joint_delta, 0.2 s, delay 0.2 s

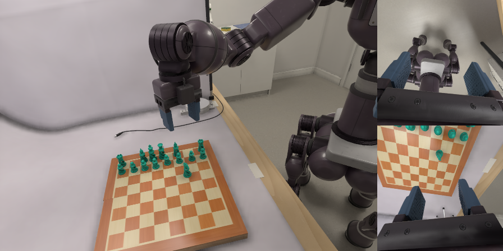R joints 61 44 -10 64 46 -108 121, 750 -420 216, 4 2 -100, -91 40 -2, 60. L joints 83 38 -67 111 -102 94 -92, 525 4 214, 0 0 -100, 0 -100 0, 94. Torso joints 204. Camera 1070 -142 476, -65 -52 -55, -57 81 -10

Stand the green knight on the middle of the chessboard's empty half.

R518502492473494489497500
